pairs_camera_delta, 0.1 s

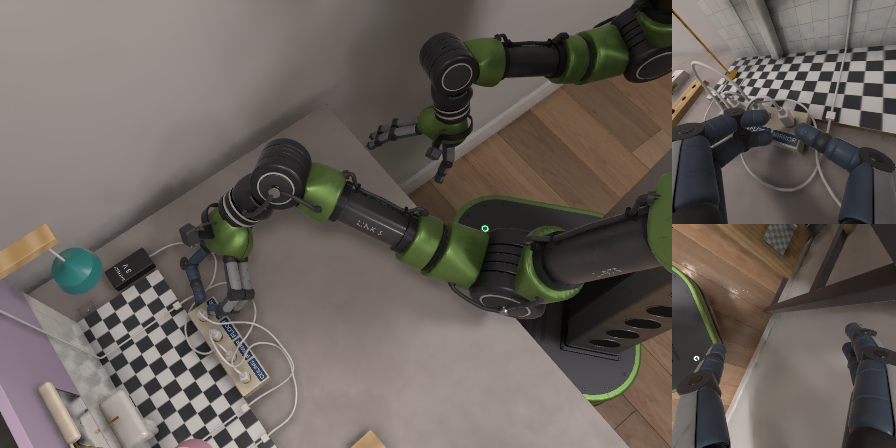R 135 -123 1138, -45 42 79, -86 -45 -25, 126, tips 0 -75 146, 12 74 147, -12 74 147. L -188 122 887, -28 95 16, -76 -32 57, 22, tips 0 19 129, 12 -23 130, -12 -18 131. Camera 1684, -2 -38 -92

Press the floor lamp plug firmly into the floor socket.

R: position x=+0 y=+0 z=+0 | L: position x=+13 y=-15 z=-1 rotation rx=+1.5 ry=+0.3 rz=-0.7 grip=-2 thumb thumb_x=+0 thumb_y=+0 thumb_z=-1 index index_x=+0 index_y=+3 index_z=+0 middle middle_x=+0 middle_y=+0 middle_z=+0
